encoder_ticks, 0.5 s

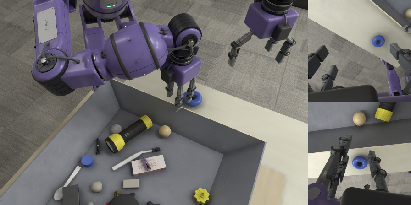R joints 119 34 -59 99 82 -105 153, 562 113 150, 0 0 -100, -90 -43 0, 46. L joints 95 88 -24 103 97 -115 42, 592 326 279, 0 0 -100, 0 -100 0, 128. Torso joints 158. Camera 1014 -107 756, -59 19 -79, 30 96 1
3397,2437,1375,3177,2976,850,3788,46,3135,3049,1775,3224,3152,738,2523,128,158

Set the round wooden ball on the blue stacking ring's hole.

3363,2521,1310,3162,2962,941,3779,46,3134,3049,1774,3224,3151,738,2524,128,159
